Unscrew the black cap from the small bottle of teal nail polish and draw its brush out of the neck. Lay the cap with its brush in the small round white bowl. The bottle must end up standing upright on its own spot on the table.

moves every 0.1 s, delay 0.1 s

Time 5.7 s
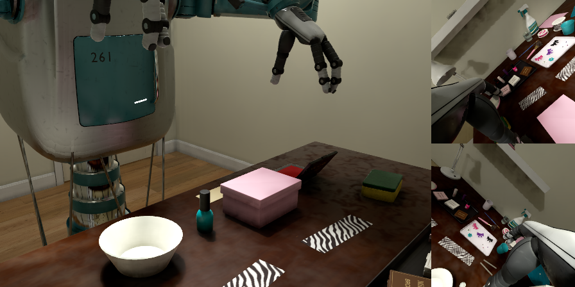C518 R472505368500600500571500430096t515488623i521606624m504606625e389485370 L537530443500600500429500570096t515512623i521394624m504394625e550494526

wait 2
R502502502502500499500
R504504505504501498500
R506506509507502496500
R508509512509503494500
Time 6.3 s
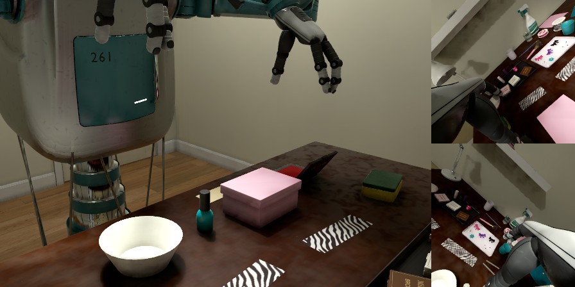C518 R474506370503600506570502429096t515488623i521606624m504606625e389487370 L537530443500600500429500570096t515512623i521394624m504394625e550494526

R510511516512504493500
R512512520516506492500e500507500
R514512523520507492500e499508500
R514513526523508491500e499511500
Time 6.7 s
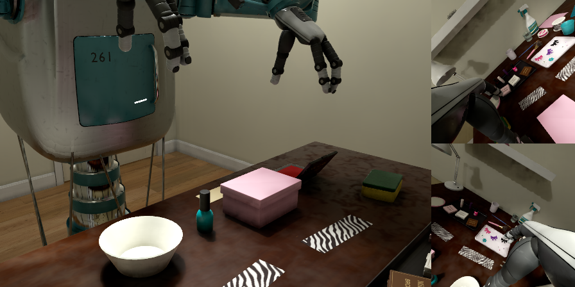C518 R479511379515595527565511425096t515488623i521606624m504606625e389490370 L537530443500600500429500570096t515512623i521394624m504394625e550494526

R514512530526510491500e499514500
R514512533530512491500e498516501
R515509535534513492500e497517501
R513507536537515494500e497518502
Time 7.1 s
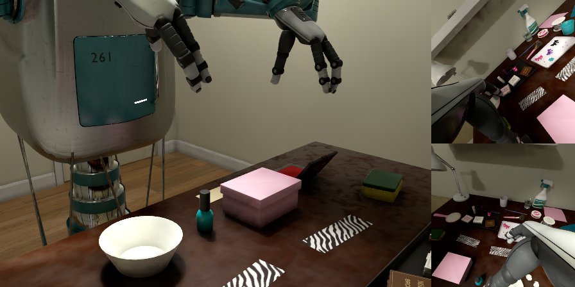C518 R486515394532573560555537425096t515488623i521606624m504606625e389496370 L537530443500600500429500570096t515512623i521394624m504394625e550494526

R512505535541517496500e496520502
R512502535544518498500e496520503
R510499532547519500500
R509496529550520503500
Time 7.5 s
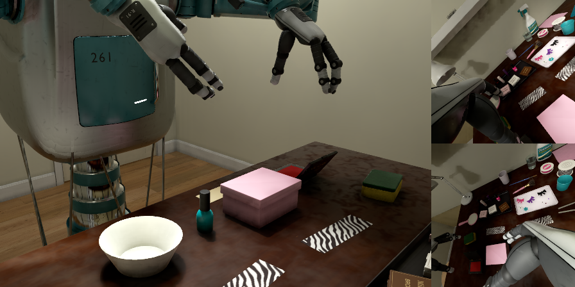C518 R491514410553526581539577449096t515488623i521606624m504606625e387505372 L537530443500600500429500570096t515512623i521394624m504394625e550494526

R507495525554520507500
R506494521557520510500
R505495515558520514500
R503496510560519516500
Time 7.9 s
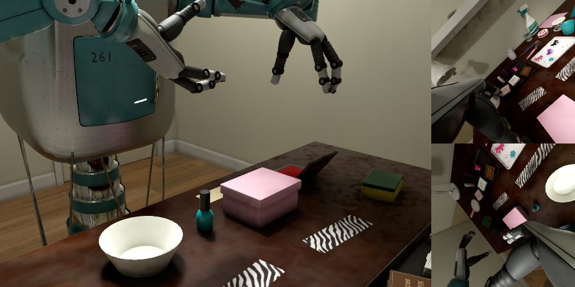C518 R495509418576476561519597515096t515488623i521606624m504606625e384514374 L537530443500600500429500570096t515512623i521394624m504394625e550494526

R502498505562517518500
R501501501563515520500
R501505498564514522500e489521511
R499509496565513522500e488521512
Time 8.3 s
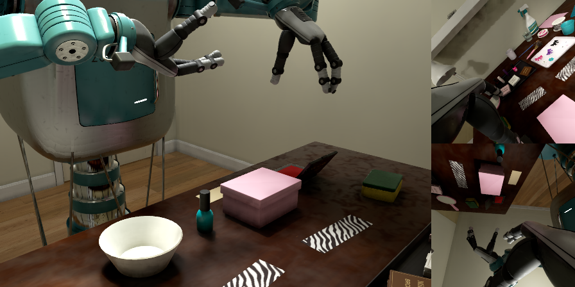C518 R496509417594468511507552585096t515488623i521606624m504606625e380522378 L537530443500600500429500570096t515512623i521394624m504394625e550494526

R498511494566511522500e487520513
R497515492566510522500e487518513
R496518492565509521500e487518514
R494520493564508519500
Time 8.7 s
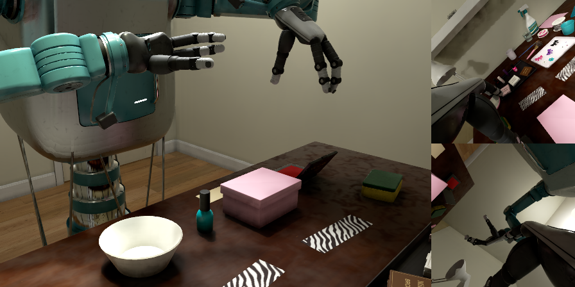C518 R495517413598508482519464591096t515488623i521606624m504606625e374530383 L537530443500600500429500570096t515512623i521394624m504394625e550494526

R493521493563508517500
R492523493561509516500
R491525493559509515500e486511514
R490526493557509513500e486509513
